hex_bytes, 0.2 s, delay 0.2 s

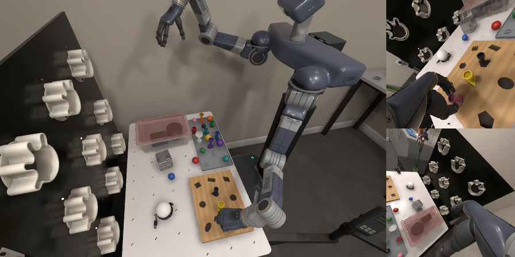R -100 310 895, 0 100 0, -75 0 -66, 96, tips 15 -12 123, 21 106 124, 4 106 125, -13 107 122, -28 104 102. L 115 810 266, -1 100 1, 98 1 -21, 25, tips 15 -27 125, 24 -66 125, 7 -67 125, -10 -42 59, -22 -40 53. Base. Camera 881, -2 70 71, 100 3 0

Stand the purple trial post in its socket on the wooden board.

8048027FF8008008000008008008008008008008008008008008008008008008009597976DB7FF8007E292C80080080080080080080080080080180881180B805813800800800
